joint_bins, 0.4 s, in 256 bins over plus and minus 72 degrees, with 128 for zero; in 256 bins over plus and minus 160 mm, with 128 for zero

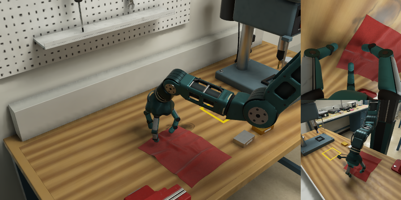R joints -20 21 78 -12 -60 -162, 541 150 30, 0 0 -100, -100 -8 0, 69, tips 0 -47 153, 35 20 152, -35 20 153. Torso joints 811. Camera -172 742 760, 66 -51 -54, -62 -79 -1

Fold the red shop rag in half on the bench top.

129 128 124 128 133 128 118 128 128 128 128 128 128 128 128 128 128
